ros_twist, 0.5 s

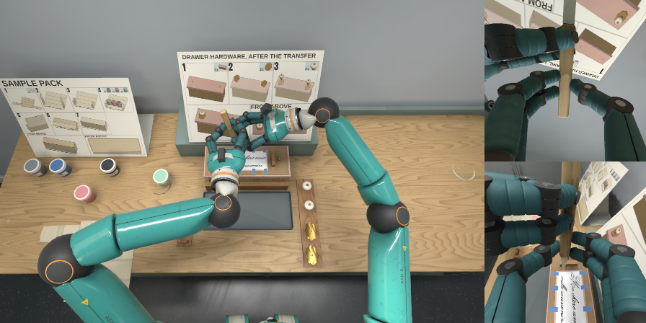R 629 96 298, -1 90 -44, 100 1 0, 9, tips 0 -14 144, 12 14 145, -12 12 146. L 625 114 346, 98 -2 -20, -3 97 -23, 10, tips 0 13 144, 12 -13 146, -12 -13 146. Base. Camera 248 78 956, 42 0 -91, 0 -100 0

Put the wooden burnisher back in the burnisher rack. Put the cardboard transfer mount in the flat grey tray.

right_twist: {linear: {x: 0.000, y: -0.066, z: 0.015}, angular: {x: -0.14, y: -0.17, z: 0.10}}
right_gripper: {position: 0.032}
right_thumb: {thumb_x: 0.000, thumb_y: -0.029, thumb_z: 0.005}
right_index: {index_x: 0.000, index_y: 0.029, index_z: 0.005}
right_middle: {middle_x: 0.000, middle_y: 0.033, middle_z: 0.004}
left_twist: {linear: {x: -0.058, y: 0.052, z: -0.039}, angular: {x: -0.23, y: 0.10, z: 0.07}}
left_gripper: {position: 0.000}
left_thumb: {thumb_x: 0.000, thumb_y: 0.000, thumb_z: 0.000}
left_index: {index_x: 0.000, index_y: 0.000, index_z: 0.000}
left_middle: {middle_x: 0.000, middle_y: 0.000, middle_z: 0.000}
cmd_vel: {linear: {x: 0.000, y: 0.000}, angular: {z: 0.000}}
